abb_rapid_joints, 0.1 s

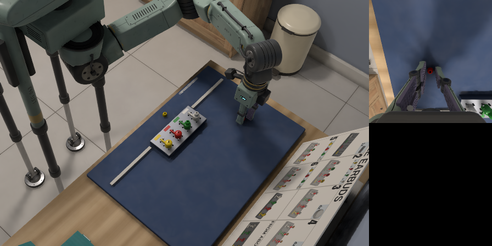R joints -72 107 74 97 -109 -103 -28, 685 171 33, 0 0 -100, -2 -100 0, 20. Torso joints 606. Base. Camera 932 -541 1006, -30 49 -82, 78 62 8
MoveAbsJ [-71.7,106.9,73.8,96.6,-109.0,-103.3,-28.3], vmax, fine, tool0;
g_MoveTo 20.1;
Set_torso [606.4];
Set_base [0.0,0.0,0.0];

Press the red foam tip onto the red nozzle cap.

MoveAbsJ [-71.8,106.8,73.9,96.7,-109.0,-103.2,-28.4], vmax, fine, tool0;
